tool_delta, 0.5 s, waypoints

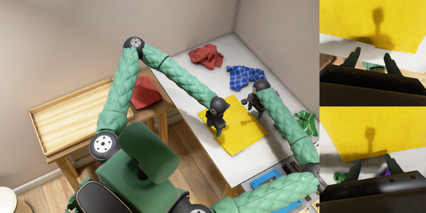R 463 1555 1036, 2 100 -4, -51 4 86, 66. L 233 1553 933, 1 100 -3, 51 -3 -86, 66. Base. Camera 1620, -3 82 57, 100 4 0

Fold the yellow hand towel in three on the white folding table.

R508534536501499500500 L518497538498501500500 B500500500
